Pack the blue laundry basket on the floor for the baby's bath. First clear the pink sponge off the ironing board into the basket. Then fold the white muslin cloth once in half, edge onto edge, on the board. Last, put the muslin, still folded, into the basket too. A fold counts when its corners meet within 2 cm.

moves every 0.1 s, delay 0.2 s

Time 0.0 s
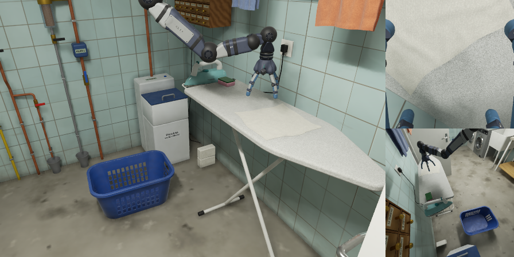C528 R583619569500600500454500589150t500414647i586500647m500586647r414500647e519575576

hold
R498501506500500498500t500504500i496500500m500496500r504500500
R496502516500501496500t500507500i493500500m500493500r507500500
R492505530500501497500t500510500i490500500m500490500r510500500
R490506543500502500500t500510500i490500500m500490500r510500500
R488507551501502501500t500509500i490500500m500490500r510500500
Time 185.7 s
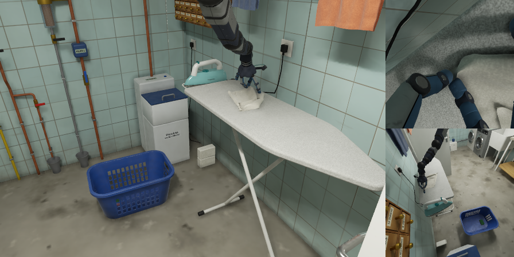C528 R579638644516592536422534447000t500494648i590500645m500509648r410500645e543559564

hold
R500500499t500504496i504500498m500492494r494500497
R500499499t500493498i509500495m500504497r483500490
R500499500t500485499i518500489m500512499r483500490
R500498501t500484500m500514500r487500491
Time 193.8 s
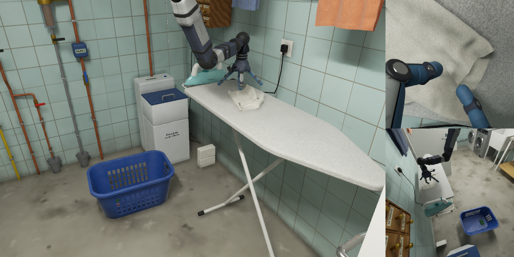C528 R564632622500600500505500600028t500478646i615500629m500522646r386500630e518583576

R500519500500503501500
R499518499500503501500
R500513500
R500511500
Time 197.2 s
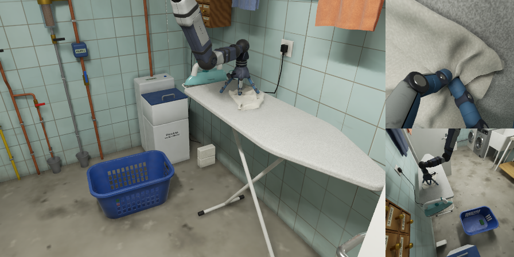C528 R564641623500600500508500600000t500493648i600500640m500508648r402500642e517583575

Ri496500502
Rt500510495i497500502
R499502498i497500501
R498497498
R497492498i499500500
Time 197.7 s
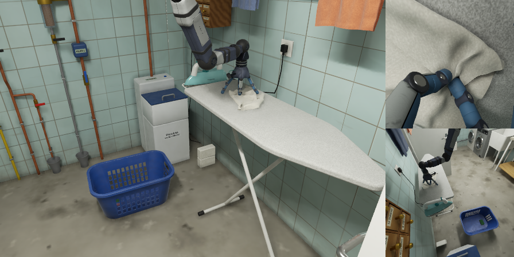C528 R564641623500600500508500600000t500493648i594500644m500508648r404500643e517583575

R496487499i498500501
R495484500
R492482499
R491482498
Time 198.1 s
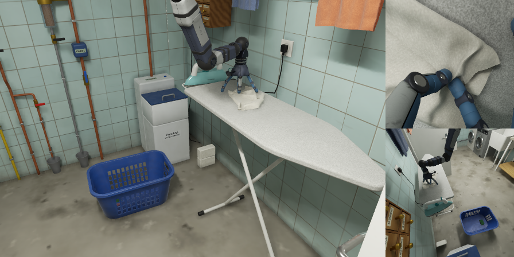C528 R563637622500600500508500600000t500493648i591500645m500508648r404500643e517583575

R494489498
hold
hold
hold
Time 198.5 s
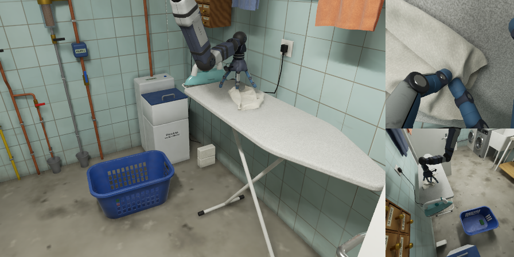C528 R560632622500600500508500600000t500493648i590500645m500508648r404500643e515584574

hold
R492492499505497495500
R484484497510494491500
R477480495511492490500
R476478496509491491500
R470481495506490494500
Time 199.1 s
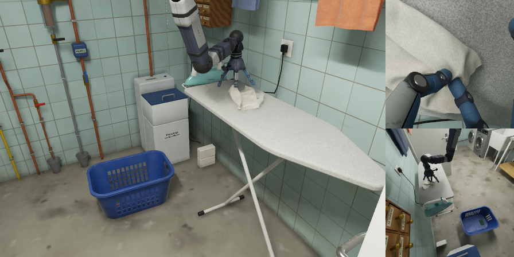C528 R557628621506600507504493600000t500493648i590500645m500508648r404500643e510587570

R466487493504489496500
R463498492501489498500
R464508492499489500500
R467513493498490502500
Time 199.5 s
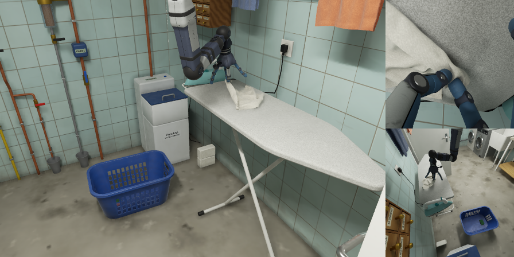C528 R543620619515597519486483598000t500493648i590500645m500508648r404500643e498591559

R471516493497491503500
R475517494496493503500
R479517495495496503500
R482517496495497503500
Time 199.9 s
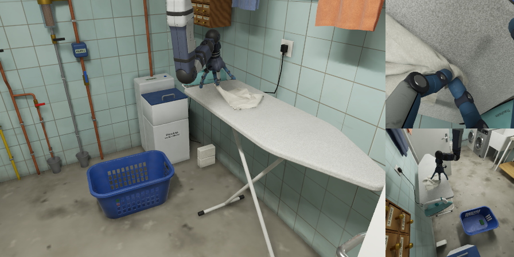C528 R531625616511598518474486596000t500493648i590500645m500508648r404500643e493592553

R483518496493497504500
R482519496491497505500
R484517497490497505500
R490511497493498504500
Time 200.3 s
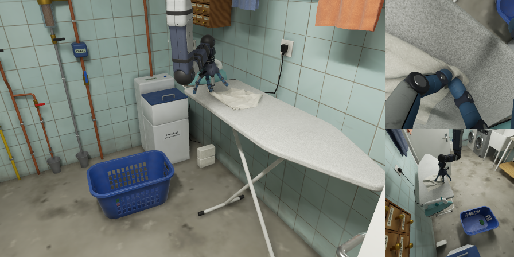C528 R521634614505600508469494595000t500493648i590500645m500508648r404500643e492592551

hold
hold
hold
hold
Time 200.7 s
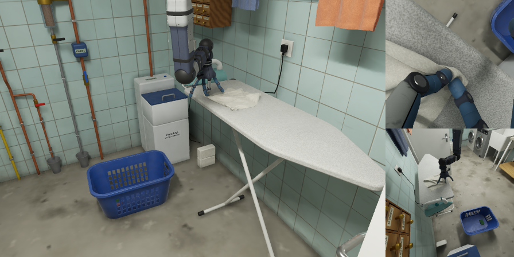C528 R518638613500600500467500594000t500493648i590500645m500508648r404500643e492592553

R491500505
R483501510
R479501512
R479501511
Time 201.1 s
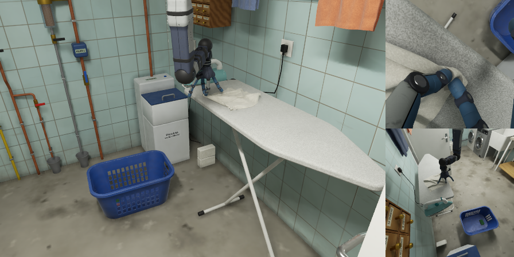C528 R514638615500600500467500594000t500493648i590500645m500508648r404500643e492592554

R479501511
R481500510
R488500507
hold
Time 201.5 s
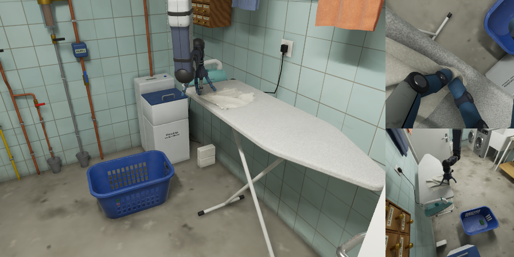C528 R506638619500600500467500594000t500493648i590500645m500508648r404500643e492592555

hold
hold
hold
hold
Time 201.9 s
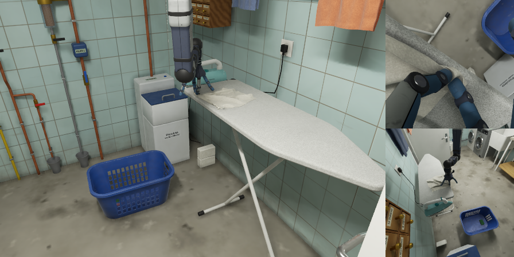C528 R504638620500600500467500594000t500493648i590500645m500508648r404500643e492592556

Rm500486493r495500497
R499499500t500504497i506500497m500492495r492500495
R499499499t500493498i517500490m500505497r488500491
R499499499501500500500t500486498i518500489m500513498r485500488
R499499499t500485499m500515499
R499499500t500491500i512500491m500511501r489500491
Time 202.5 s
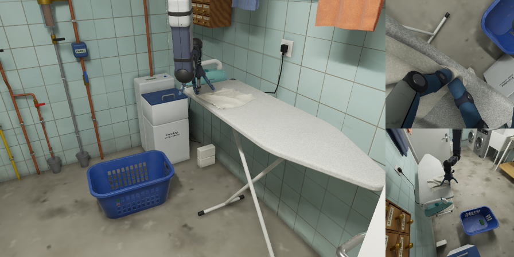C528 R504638620500600500467500594003t500490646i600500640m500509646r397500639e492592556

R499499500
R499498500502500499500
R499492499506500499500r498500498
R500486498509500499500
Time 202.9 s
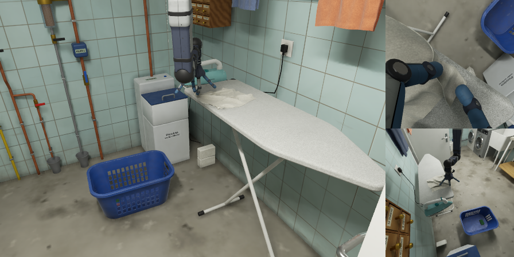C528 R504637620500600501467499594028t500478646i613500631m500521646r388500631e491592555

R502478497511500498500
R506473497511501497500
R519475496508503497500
R533480494506506497500
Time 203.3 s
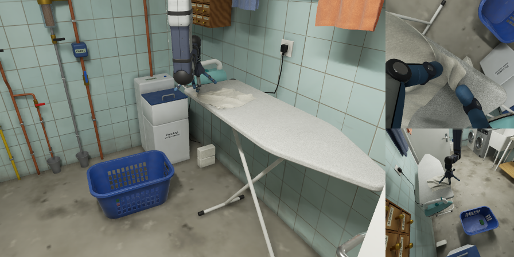C528 R504630619503599515467487593028t500478646i615500629m500522646r386500629e490592548

R544484493504509496500
R550486492503510496500
R553487493503511496500
R550488492502510496500
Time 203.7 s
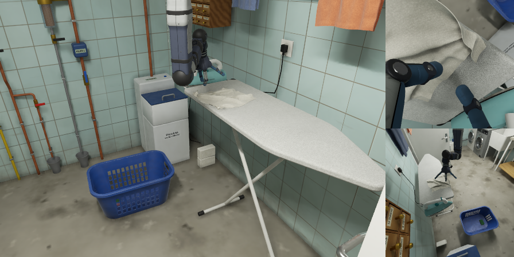C528 R519621617509597523475480595028t500478646i615500629m500522646r386500629e490592549

R532492495500507497500
hold
R502500500
hold
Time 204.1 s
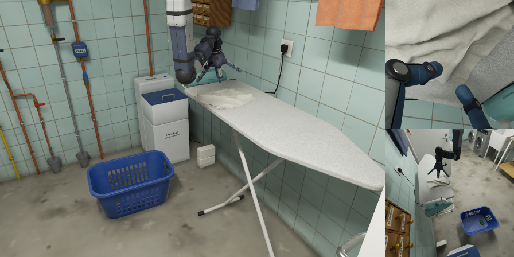C528 R536617614515596524486478597028t500478646i615500629m500522646r386500629e493592553

hold
R503502491498493497500
R507502482496486495500
R509502478496484495500
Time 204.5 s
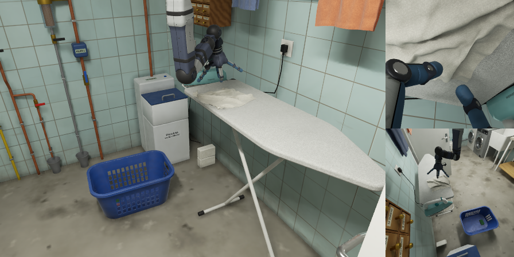C528 R536617614516596523486479597028t500478646i615500629m500522646r386500629e493592553

R510502479495484495500
R509503479495483494500
R509502479495483494500
R509502479494484495500
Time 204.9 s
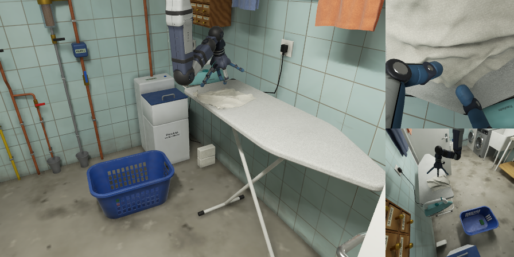C528 R540618606518596521464486592028t500478646i615500629m500522646r386500629e491592549

R510502479494484496500
R509502479493484496500
R509502479493484496500
R510502479494483496500
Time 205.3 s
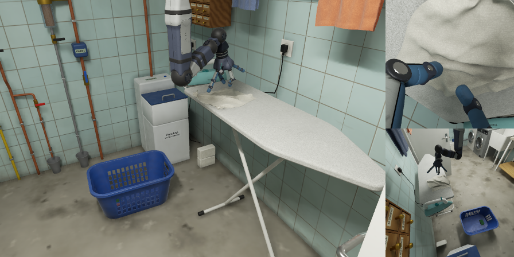C528 R544619597520596519441496581028t500478646i615500629m500522646r386500629e488592546

R510503479494483496500
R509502479493484496500
R509502479493484497500
R509502479493483498500
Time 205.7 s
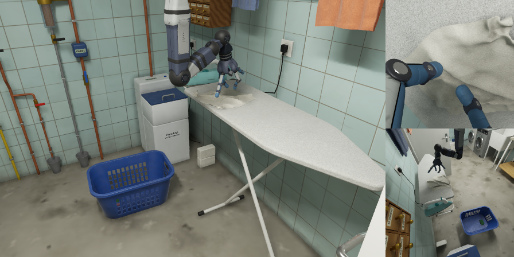C528 R548620588521597515423507564028t500478646i615500629m500522646r386500629e486592546

R509502480494485498500
R506501487496491498500
hold
R500500500499499500500
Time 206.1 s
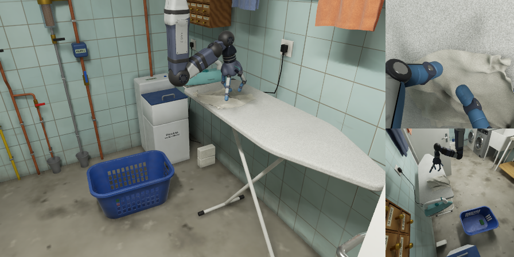C528 R552621579521597511411514543028t500478646i615500629m500522646r386500629e485592546

hold
hold
R486504518503506502500
R472508536505511505500
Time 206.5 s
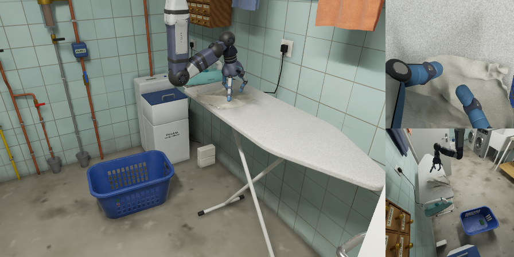C528 R552621578521597510409516539028t500478646i615500629m500522646r386500629e486592546

R465510544505513507500
R466509544505514508500
R465509545504514508500
R466509545503513508500
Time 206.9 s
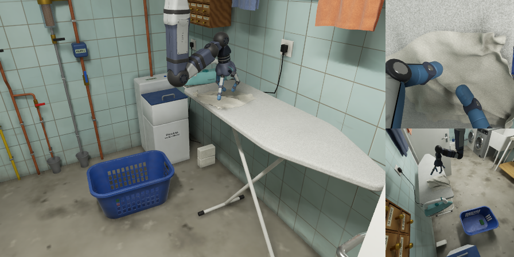C528 R543624590517598512414509551028t500478646i615500629m500522646r386500629e485592544

R466509545502513508500
R465509545501514508500
R465509545498514507500
R467508542497513507500
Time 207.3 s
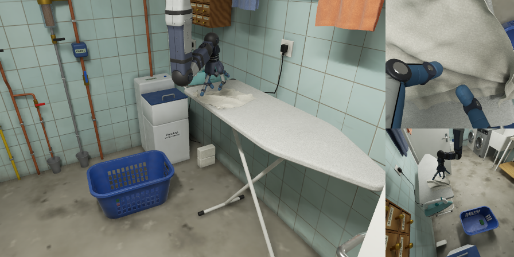C528 R526628611509599513428498569028t500478646i615500629m500522646r386500629e491592550

R479505528498508505500
R492502510
hold
hold
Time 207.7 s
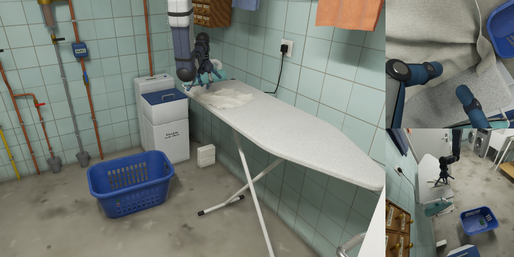C528 R515631624504600508439496579028t500478646i615500629m500522646r386500629e494591559

R501511500498504501500
R502521499496509502500
R499523498496510502500
R495520496497508502500
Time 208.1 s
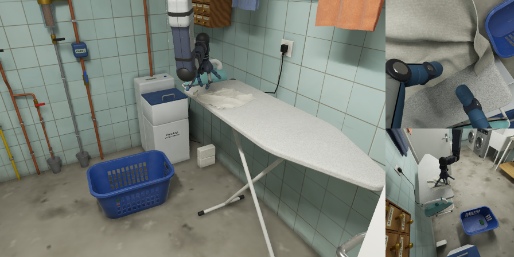C528 R515633624502600507441496581028t500478646i615500629m500522646r386500629e494591560

R489513494497504501500
R485505492
R483501491499500500500
R483500491
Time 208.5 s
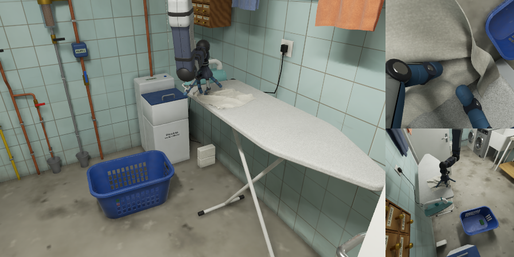C528 R513641623500600501451499587028t500478646i615500629m500522646r386500629e494591559

R483500492
R482501491
R482501492
R483501492
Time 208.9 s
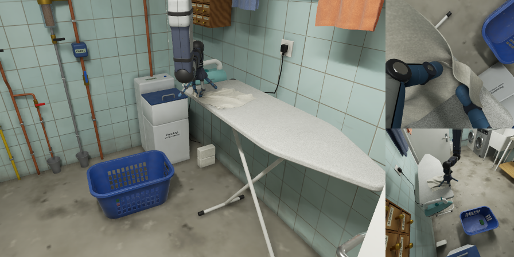C528 R505641619501600500451500587028t500478646i615500629m500522646r386500629e491592553

R484503492
R485505492
R485506493
R485505493
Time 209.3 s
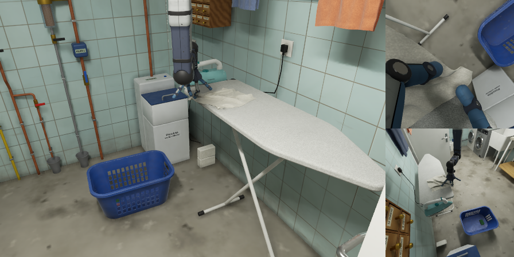C528 R498642615501600500451500587028t500478646i615500629m500522646r386500629e490592549

R485502492
R486498493501500501500
R489490493503500501500
R494482495505500501500
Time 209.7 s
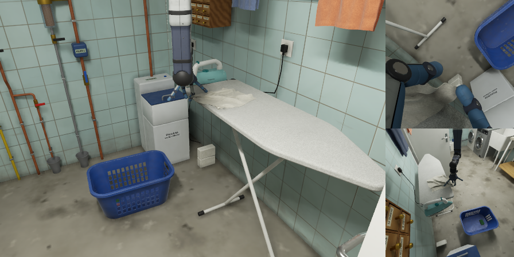C528 R491644612501600500451500587028t500478646i615500629m500522646r386500629e490592545

R501475497506500500500
R508473500507500500500
R520476505506500499500
R530482509504500498500
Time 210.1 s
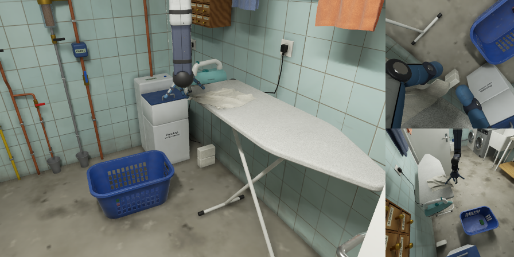C528 R489637610500600507451494587028t500478646i615500629m500522646r386500629e490592541

R537487513503500497500
R537491513502501497500
R524496509
R509499504
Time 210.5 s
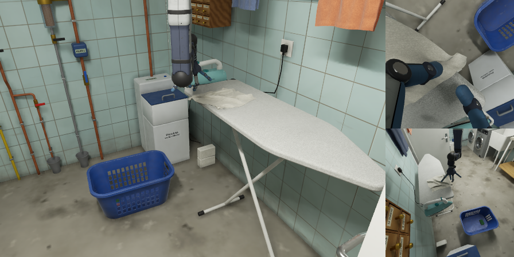C528 R503628615502599515451488586028t500478646i615500629m500522646r386500629e490592546

hold
hold
R518502513499493498500t500503500m500497500
R537504525498486497500t500504500m500496500
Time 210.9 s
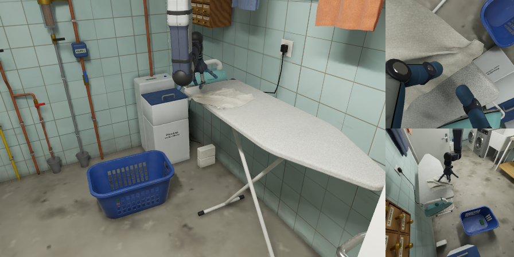C528 R507627616504599515451489587028t500478646i615500629m500522646r386500629e490592547

R546504532497484497500t500504500m500495500
R545504530495484498500t500504500m500495500
R545503531494483499500t500504500m500495500
R544504530493483500500t500501500m500498499
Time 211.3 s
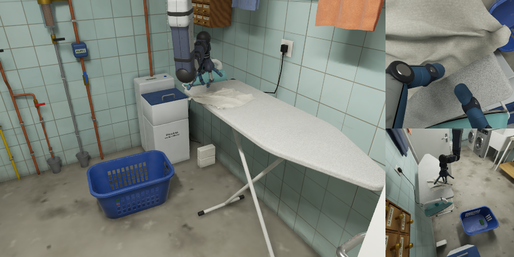C528 R522629626504599512436493576020t500482646i615500629m500518647r386500629e497591564

R543504529493484501500t500505498i499500501m500492496r502500502
R540503527494486502500t500502500i500501500m500499500r499500500
R525501517496491501500t500503498i499500501m500495498r501500501
R509500505t500506496i496500503m500490495r503500503
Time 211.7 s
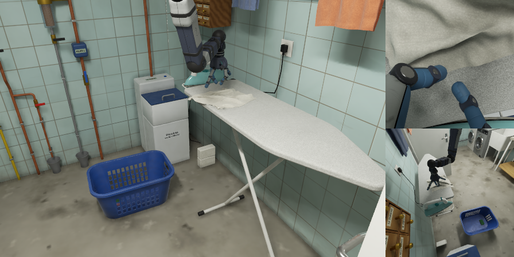C528 R540631639500600502419499558010t500486645i614500630m500512645r386500630e510583582

R500501499t500499501i500500499m500501501r500500499
Rt500502500i500500499m500498499r500500499
R500501501t500505498i495500504m500493496r503500503
R502508504t500497501i502500499m500504502r498500498
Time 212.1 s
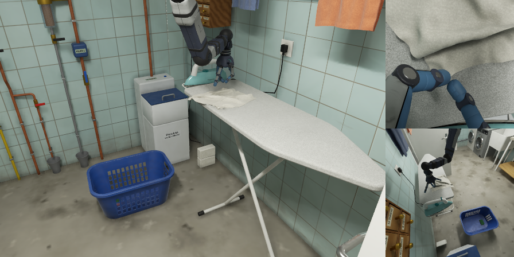C528 R545631641500600500416500554003t500489644i612500631m500508643r388500631e511581585

R505515507t500495503m500508504
R505517507t500495503i504500497r497500497
R505515506
R503513504
